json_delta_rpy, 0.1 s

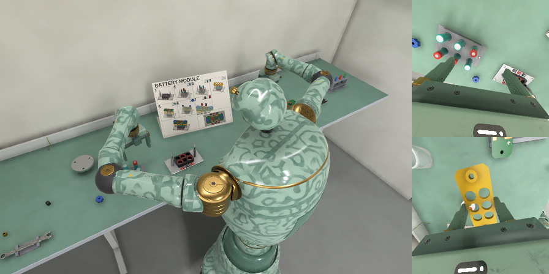R 419 -578 147, 0 0 -100, -100 4 0, 58. L 543 230 140, 0 -1 -100, -4 -100 1, 110. Base. Camera -180 536 966, 49 -51 -71, -70 -71 2

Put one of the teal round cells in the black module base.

{"right": {"grip": 0.43}, "left": {"position": {"x": -0.3, "y": 0.9, "z": 1.1}}}
